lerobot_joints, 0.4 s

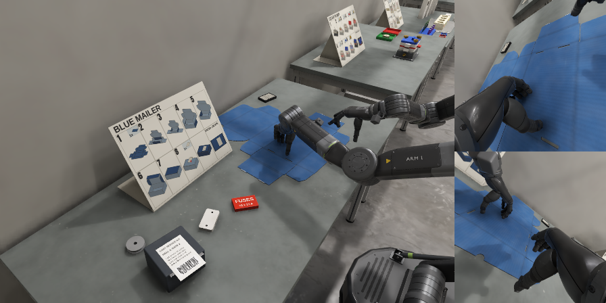R joints 40 22 -56 120 -3 -97 62, 472 -73 868, 26 -3 -97, 96 -9 26, 86, tips 15 -12 123, 18 106 124, 4 73 119, -12 84 122, -27 93 107. L joints 61 10 -43 49 62 -63 -37, 640 67 797, 0 0 -100, -57 82 0, 65, tips 15 -7 125, 21 -87 125, 4 -87 125, -12 -88 122, -27 -88 110. Torso joints 270. Base. Camera 198 1049 1550, 48 -64 -60, -79 -61 1
{"right_j1.pos": 40.3, "right_j2.pos": 22.3, "right_j3.pos": -56.0, "right_j4.pos": 119.9, "right_j5.pos": -3.0, "right_j6.pos": -97.0, "right_j7.pos": 61.9, "right_grip.pos": 90, "right_thumb_x.pos": 15.0, "right_thumb_y.pos": -12.0, "right_thumb_z.pos": 123.1, "right_index_x.pos": 18.3, "right_index_y.pos": 105.5, "right_index_z.pos": 124.1, "right_middle_x.pos": 4.4, "right_middle_y.pos": 73.1, "right_middle_z.pos": 118.6, "right_ring_x.pos": -12.4, "right_ring_y.pos": 84.0, "right_ring_z.pos": 121.8, "right_little_x.pos": -27.2, "right_little_y.pos": 92.8, "right_little_z.pos": 107.4, "left_j1.pos": 61.0, "left_j2.pos": 10.4, "left_j3.pos": -43.4, "left_j4.pos": 48.9, "left_j5.pos": 62.0, "left_j6.pos": -62.7, "left_j7.pos": -36.7, "left_grip.pos": 68, "left_thumb_x.pos": 15.3, "left_thumb_y.pos": -6.7, "left_thumb_z.pos": 124.7, "left_index_x.pos": 20.9, "left_index_y.pos": -86.7, "left_index_z.pos": 125.2, "left_middle_x.pos": 4.0, "left_middle_y.pos": -87.2, "left_middle_z.pos": 125.2, "left_ring_x.pos": -12.4, "left_ring_y.pos": -87.6, "left_ring_z.pos": 121.6, "left_little_x.pos": -27.3, "left_little_y.pos": -88.1, "left_little_z.pos": 109.5, "t1.pos": 270.1, "forward.pos": 0.0, "left.pos": 0.0, "turn_left.pos": 0.0}

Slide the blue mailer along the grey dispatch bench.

{"right_j1.pos": 40.3, "right_j2.pos": 22.3, "right_j3.pos": -56.0, "right_j4.pos": 119.8, "right_j5.pos": -2.9, "right_j6.pos": -97.0, "right_j7.pos": 61.8, "right_grip.pos": 75, "right_thumb_x.pos": 14.9, "right_thumb_y.pos": -11.9, "right_thumb_z.pos": 123.1, "right_index_x.pos": 15.0, "right_index_y.pos": 105.7, "right_index_z.pos": 124.2, "right_middle_x.pos": 6.6, "right_middle_y.pos": 42.3, "right_middle_z.pos": 77.4, "right_ring_x.pos": -9.8, "right_ring_y.pos": 39.3, "right_ring_z.pos": 70.6, "right_little_x.pos": -20.8, "right_little_y.pos": 39.3, "right_little_z.pos": 61.5, "left_j1.pos": 60.8, "left_j2.pos": 10.1, "left_j3.pos": -43.7, "left_j4.pos": 48.0, "left_j5.pos": 61.8, "left_j6.pos": -62.6, "left_j7.pos": -37.1, "left_grip.pos": 73, "left_thumb_x.pos": 14.3, "left_thumb_y.pos": -5.7, "left_thumb_z.pos": 123.7, "left_index_x.pos": 21.3, "left_index_y.pos": -87.3, "left_index_z.pos": 124.7, "left_middle_x.pos": 3.5, "left_middle_y.pos": -94.3, "left_middle_z.pos": 126.3, "left_ring_x.pos": -12.4, "left_ring_y.pos": -87.0, "left_ring_z.pos": 121.6, "left_little_x.pos": -27.6, "left_little_y.pos": -89.8, "left_little_z.pos": 109.8, "t1.pos": 269.8, "forward.pos": 0.0, "left.pos": 0.0, "turn_left.pos": 0.0}
